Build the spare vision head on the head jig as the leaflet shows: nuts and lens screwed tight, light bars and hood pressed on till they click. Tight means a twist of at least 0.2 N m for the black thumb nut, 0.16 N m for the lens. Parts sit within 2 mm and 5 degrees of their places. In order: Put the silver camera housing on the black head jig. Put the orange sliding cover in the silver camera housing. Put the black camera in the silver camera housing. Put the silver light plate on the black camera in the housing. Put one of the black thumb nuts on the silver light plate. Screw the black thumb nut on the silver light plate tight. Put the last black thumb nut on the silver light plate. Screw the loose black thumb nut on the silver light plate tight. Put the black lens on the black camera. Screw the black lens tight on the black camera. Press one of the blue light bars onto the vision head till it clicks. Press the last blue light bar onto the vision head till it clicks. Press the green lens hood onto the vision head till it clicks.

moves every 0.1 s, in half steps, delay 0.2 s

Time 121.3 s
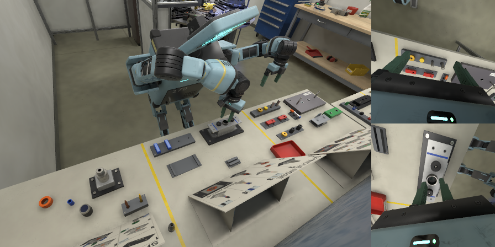C548 R566659405500600500418500557030e493579385 L638649472500600500589500546110e640626542

R526524513500472500500
R513528505500484500500
R505526503500496498483
R500518502
R498506500
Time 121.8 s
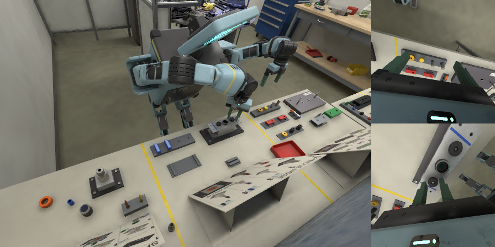C548 R575664409500600500406500533030e503587388 L638649472500600500589500546110e640626542

hold
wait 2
R499502498500516502500
R499502498500528502500
R500502500500524500500
R500502500
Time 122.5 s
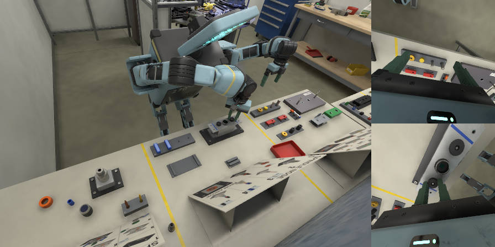C548 R575665410500600500407500537023e504587388 L638649472500600500589500546110e640626542

hold
hold
R500502500500504500514
R500502500500504500508
R500502500500502500500
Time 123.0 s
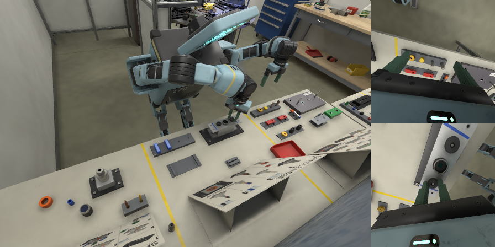C548 R575665409500600500411500545023e504586388 L638649472500600500589500546110e640626542

hold
hold
hold
R497468497500490500500
R489438493500480500500
R470424478500466500500e457488475
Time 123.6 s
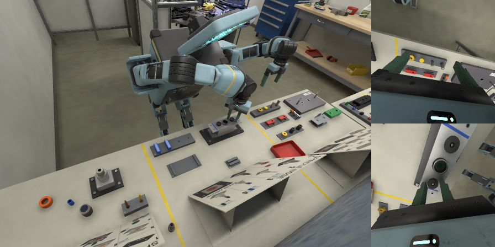C548 R575665409500600500411500545031e504586388 L638649472500600500589500546110e640626542

R450428463500456500521e438496458
R433446448500452500500
R420464441500450500500
R415480437500450502500
R413490435500452502500
